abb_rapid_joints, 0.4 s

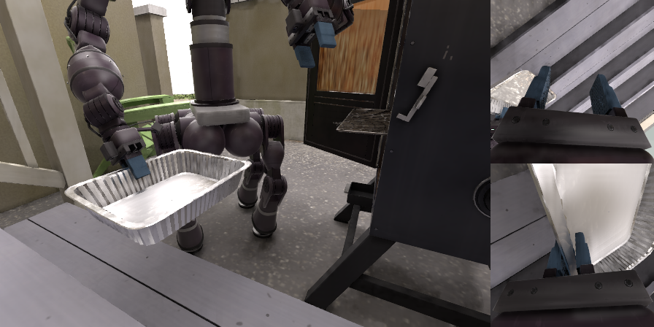R joints 6 24 -23 68 53 -30 43, 435 -264 489, 40 36 -85, 65 54 53, 13. L joints 20 32 -41 113 3 -80 -26, 511 159 751, 53 5 -85, 83 16 53, 60. Torso joints 220. Camera 1030 -156 715, -90 25 -36, 28 96 -3
T_ROB_R: MoveAbsJ [5.8,23.8,-23.5,68.0,52.7,-29.8,42.6], vmax, fine, tool0;
T_ROB_R: g_MoveTo 13.0;
T_ROB_L: MoveAbsJ [20.2,32.2,-41.3,113.5,3.0,-79.8,-26.2], vmax, fine, tool0;
T_ROB_L: g_MoveTo 60.0;
Set_torso [219.7];

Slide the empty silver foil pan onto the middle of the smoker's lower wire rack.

T_ROB_R: MoveAbsJ [4.5,24.1,-24.3,80.4,44.0,-39.3,49.2], vmax, fine, tool0;
T_ROB_R: g_MoveTo 0.0;
T_ROB_L: MoveAbsJ [17.6,33.9,-46.7,118.4,0.7,-78.4,-29.5], vmax, fine, tool0;
